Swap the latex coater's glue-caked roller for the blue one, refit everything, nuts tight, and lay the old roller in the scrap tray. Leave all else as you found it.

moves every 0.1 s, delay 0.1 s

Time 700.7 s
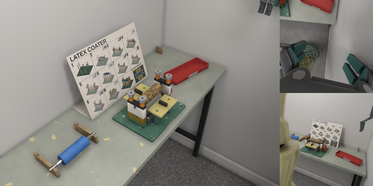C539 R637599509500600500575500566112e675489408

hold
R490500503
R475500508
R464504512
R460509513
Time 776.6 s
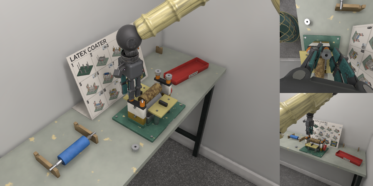C539 R489652439500600500447500585033e595541458

R500498500500557500500e490476476
R500499499500557500500
R500500499500557500500e488477471
R500499499500556500500
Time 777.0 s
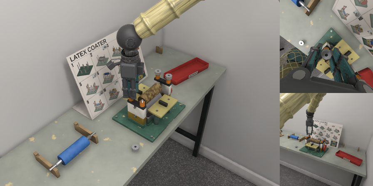C539 R488652439500600500529500596033e591531447

R500498500500556500500e485478467
R500499500500557500500
R500500499500557500500e483481463
R500499499501556500500
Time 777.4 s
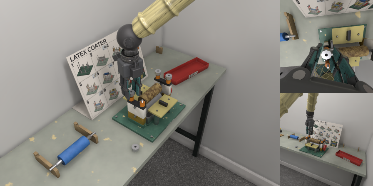C539 R488652439500600499587500550033e584521433

R500499500501556500500e481485461
R500499499500556500500
R500499500500556500500
R500499500500542500500
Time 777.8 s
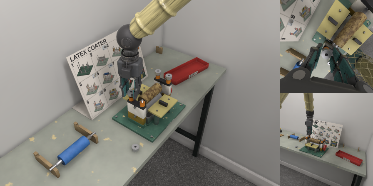C539 R488652438500600500591500458033e576515416

R500499499500519500500
R500500500
hold
R499500499501499500466
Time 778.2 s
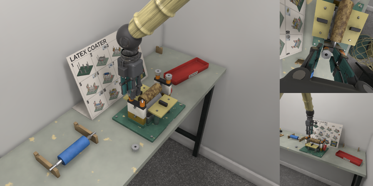C539 R488652439500600499576500435033e572513407

hold
R500499499500497500500e503501505
R500500499499482500500e510503518
R500500499499461500500
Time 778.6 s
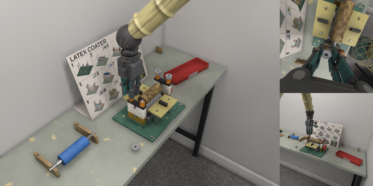C539 R488652439500600500579500439024e572513408

R500500499500448500500e520510540
R500500499500443500500
R500500499499442500500
R499500499499443499500e520520544
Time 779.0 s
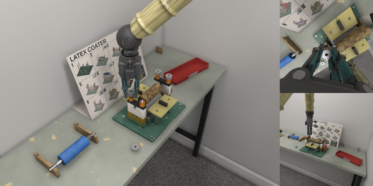C539 R488652439500600501599500511024e579517422

R500500499499443499500
R500501499499443499500
R500501499499443499500e516525538
R500501499499443499500
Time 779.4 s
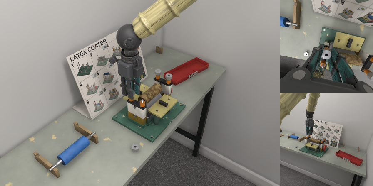C539 R489652439500600501566499575024e587525438

R500501499499443500500
R500501499499443500500e512527531
R500501499499443499500
R500501499499443499500e509527526
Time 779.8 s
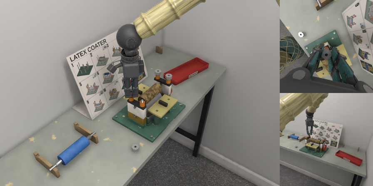C539 R489652439500600501476499597024e593535452

R500501499499443500500
R500501499499444500500
R500500499499445499500e506523518
R500500499499446499500
